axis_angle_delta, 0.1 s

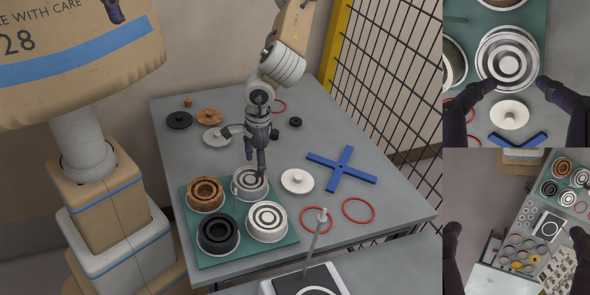R 282 -35 586, 0 0 -100, 0 100 0, 126, tips 0 -74 146, 0 74 147. L 230 338 93, 0 0 -100, -92 39 0, 46, tips 0 32 146, 0 -31 147. Base. Camera 660 -111 740, -57 45 -69, 63 78 -1

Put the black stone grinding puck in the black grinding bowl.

right position: 0.0 0.0 0.0; rotation: 0.58 -0.82 0.03 0.1
left position: -1.2 2.0 -0.1; rotation: -0.01 0.01 -1.00 7.0; gripper: 4.6; thumb: 0.0 -0.1 0.0; index: 0.0 0.0 0.0
base: 0.0 0.0 0.0
